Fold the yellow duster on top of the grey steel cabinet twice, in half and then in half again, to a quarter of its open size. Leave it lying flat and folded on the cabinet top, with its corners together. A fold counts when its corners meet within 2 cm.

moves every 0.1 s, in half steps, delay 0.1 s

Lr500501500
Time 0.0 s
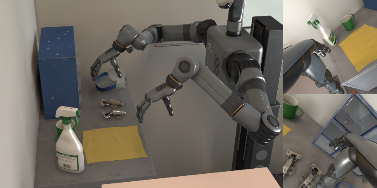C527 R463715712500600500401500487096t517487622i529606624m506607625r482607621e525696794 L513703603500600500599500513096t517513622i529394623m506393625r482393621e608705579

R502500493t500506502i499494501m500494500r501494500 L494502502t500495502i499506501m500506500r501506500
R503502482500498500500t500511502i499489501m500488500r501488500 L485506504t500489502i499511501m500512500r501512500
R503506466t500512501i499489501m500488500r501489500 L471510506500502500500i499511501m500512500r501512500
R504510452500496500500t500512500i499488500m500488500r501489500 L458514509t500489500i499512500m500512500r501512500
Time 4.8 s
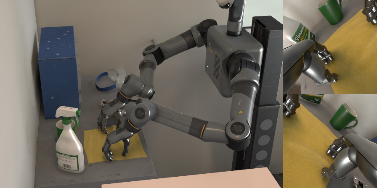C527 R469753658500600500404500471036t517520623i526574625m506573624r485572621e519709753 L477753614500600500600500504035t517479624i526427625m506428625r485428621e586715585

Rt500503500i500495500m500496500r501494500 Lt500495500i499507500m500505500r500505500
Rt500503500m500496500r501494500 Lt500495500i499506500m500505500r500505500
Rt500503500i500495500m500496500r501494500 Lt500495500i499507500m500505500r500505500
Rt500504500i500496500m500496500r501494500 Lt500495500i499507500m500505500r500505500
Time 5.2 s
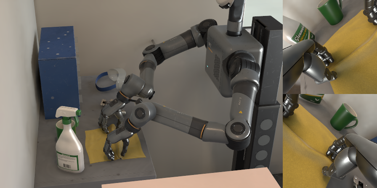C527 R469753658500600500404500471029t517523623i526570625m506568624r486565621e519709753 L477753614500600500600500504023t517473624i525434625m506434625r486434621e586715585

Ri500496500m500496500r501494500 Lt500495500i499507500m500505500r500505500
Rt500504500i500496500m500496500r501494500 Lt500494500i499507500m500505500r500505500
Rt500504500i500496500m500496500r501494500 Lt500494500i499508499m500505500r500506500
Rt500504500i500495500m500496500r501494499 Lt500494500i499508499m500505500r501506500
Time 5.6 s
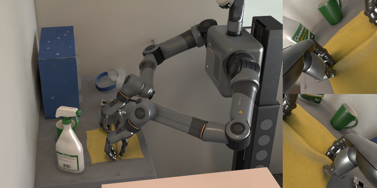C527 R470753658501600500404500471021t517527623i525566625m506563624r487557621e519709753 L477753614500600500600500504010t517467624i525441626m506440625r486440621e586715585

Rt500504500i500495500m500496500r501494499 Lt500494500i499508499m500506500r501506500
Rt500504500i500495500m500496500r501494500 Lt500493500i499507499m500506500r501506500
Rt500504500i500495500m500496500 Lt500497499m500506499r501506500
Rt500505500i500495500m500496500 Lm500506500
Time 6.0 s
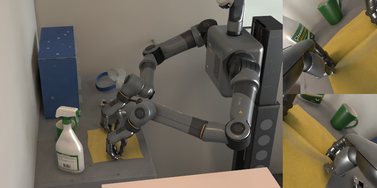C527 R470752658501600500404500471011t517531623i525560625m506558624r487550621e519709753 L477753614501600500600499504000t517463625i524448625m506447625r487448621e586715585

Rt500505500i500495500m500495500 Lt501481494i499510496m500504498
Rt500505500i500495500m500495500 Lt504467486i499517492m500507495
Rt500505500i500495500m500495500 Lt506457478i498523488m500509493
Rt500505500i500495500m500495500
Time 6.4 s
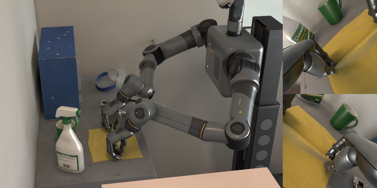C527 R470752658501600500404501471000t517537624i524554625m506553624r487547621e519709753 L477753614501600500600499504000t516462625i524450625m506449625r487452621e586715585

Rt500506500i499494499 Lm500511494
Rt501508498m500498499
R498512501t502523491i499485494m500493496
Rt505536482i498478490m500488494
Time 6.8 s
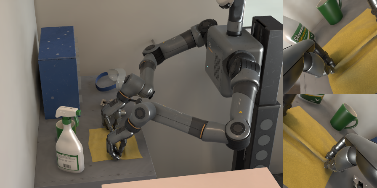C527 R470752658501600500404501471000t517538625i524552626m506550625r487547621e519708753 L477753614501600500600499504000t515459624i524450625m506449624r487452621e586715585

Rt506540479i498475488m500487493
Rt506539479
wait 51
R497502503 L499502496
R497496503 L499494496t508462479i498523488
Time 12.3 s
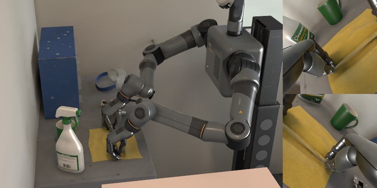C527 R470752658501600500404501471000t516539624i524551625m506550625r487547621e519709753 L477753614501600500600499504000t514459624i524450625m506448624r487452621e586715585

R496494501t505528487i499484493m500493496r500504500 L499492496t506472486i499515492m500506496r500497500
Rt502509496i500499498m500504499r499510500 Lt503492496i500500499m500497499r499492500
Rt501495499i501509500m500511500r499516502 Lt502507500i501488501m500491500r499488500
Rt501492500i501513501m500511500r499510500 L499498498t503510500i501488500m500492500r499492500
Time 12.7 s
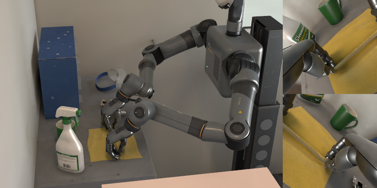C527 R469752658501600500404501471000t516540623i524553625m506553624r487554621e519708753 L477752613502600500600498505000t515459623i524447625m506445624r487447621e586715585

Rt501490500i501510499m500508500 Lt502511501i501490499m500493501r499494500
Rt500495500i500503499m500503500r500501499 Lt500505500i500497499m500497500
Rt500499500 Li500501500
Rm500499500 L501500502m500501500r500499500
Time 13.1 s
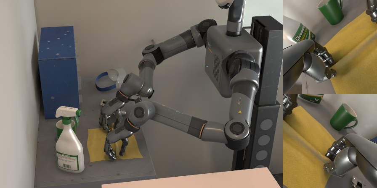C527 R469752658501600500404501471015t517531623i525563624m506562624r486562621e519708753 L477752613502600500600498505015t517469623i525437624m506438624r486439621e586714585

R500500500i500499500 L500500500
R497500500 L497500500
L494500499
R497500500 L494502499
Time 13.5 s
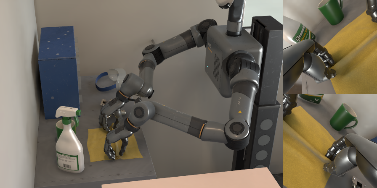C527 R469752658501600500404501471013t517532623i525562624m506561624r486562621e519708753 L476752613501600500600499505013t517468623i525439625m506438625r486438621e586715585

R499508498 L497510500
R500516500 L500516500
L503512500
R501510502 L503510500
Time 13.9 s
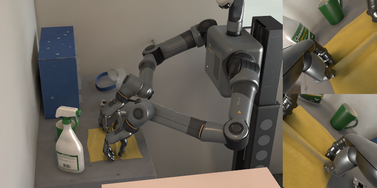C527 R469753658501600500404501471012t517532623i525561624m506561624r486562621e519708753 L476753613501600500600499505013t517468623i525439624m506439624r486438621e585715586

hold
Rt500501500i500499500m500498500r500497500 Lt500498500i500502500m500502500r500503500
Rt500503500i500497500m500496500r501494500 Lt500496500i500504500m500504500r500506500
Rm500496500 Lm500504500
Rt500503500i500497500m500496500r501494500 Lt500496500i500504500m500504500r501506500
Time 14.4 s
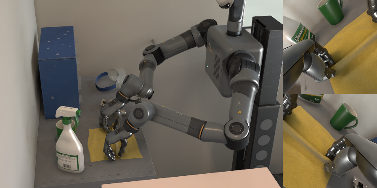C527 R469753658501600500404501471010t517533623i525560624m506559624r486559621e519709753 L476753613500600500600500505009t517467623i525441624m506441624r486441621e585715586

Rt500503500i500497500m500496500r501494500 Lt500496500i500504500m500504500r501506500
Rt500503500i500497500m500496500r501494500 Lt500496500i500504500m500504500r501506500
R497510500t500504500i500497500m500496500r501494499 Lt500496500i500504500m500504500r501506499
Rt500504500i500496500m500496500 Lt500495500i500505500m500504500
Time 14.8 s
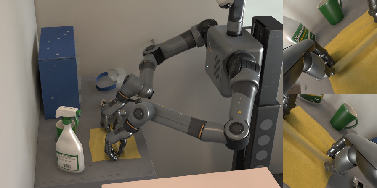C527 R469753658501600500404501471002t517536623i524556624m506554624r487552622e519709753 L476753613501600500600499505001t517463624i524446625m506446624r487449621e585715586

Rt500504500m500495500 Lt500494500i500505500m500505500
Rt500505500i500496500m500495500 Lt500493499m500505500
Rt500501500i500495500 Lt501489497i499507498m500503499
Ri500495499m500500499 Lt503474490i499516494m500508496
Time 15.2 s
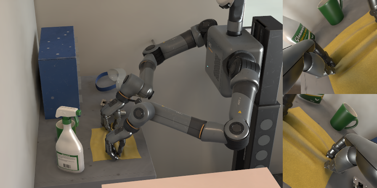C527 R469752658501600500404501471000t516537624i524554625m506551625r487548621e519708752 L476753613501600500600499504000t516462625i524448625m506449625r487452621e585715586

Rt501510497m500497498 Lt506462480i498523489m500511493
Rt503525491i499489495m500493496 Lt507459478i498524488m500512493
Rt505536483i498481491m500489495
Rt506539479i498478488m500487493 Lt507461479
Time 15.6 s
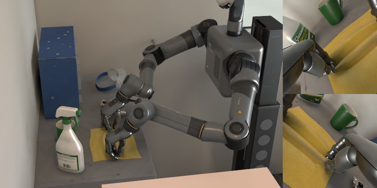C527 R469752658501600500404501471000t517538624i524553625m506550625r487548621e519709752 L476753613501600500600499504000t515460624i524449625m506449625r487453621e585715586

hold
Ri498478489
Ri498478489
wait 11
R497498503 L500498497
R498482501e494486502 L500482497
R500460500e491478505 L502458499
